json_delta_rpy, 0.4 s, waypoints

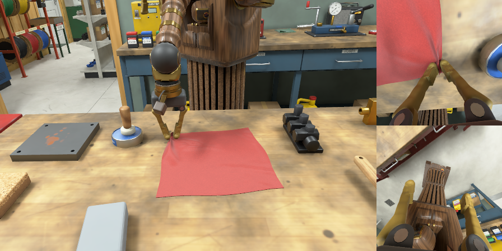R 364 19 296, 0 0 -100, 0 -100 0, 100. L 572 335 15, 0 0 -100, 78 -62 0, 7. Camera 967 849 382, -59 -66 -47, -73 68 -4

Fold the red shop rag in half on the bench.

{"right": {"position": {"x": 0.1, "y": 0.7, "z": 0.0}}, "left": {"position": {"x": -44.7, "y": 36.1, "z": 32.3}, "rotation": {"roll": 0.1, "pitch": 0.2, "yaw": -0.1}, "grip": 0.04}}
